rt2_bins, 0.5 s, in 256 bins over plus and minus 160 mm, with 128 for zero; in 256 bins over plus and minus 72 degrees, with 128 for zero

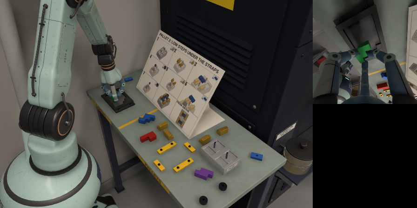R 261 267 912, 5 -4 -100, 69 -72 6, 25, tips 0 -24 146, 13 7 145, -20 12 147. Base. Camera 10 -697 1679, 32 69 -65, 89 -46 -4

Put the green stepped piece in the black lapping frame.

0 128 128 125 128 128 128 236 127 128 128 128 128 128 128 128 128 128 128 128
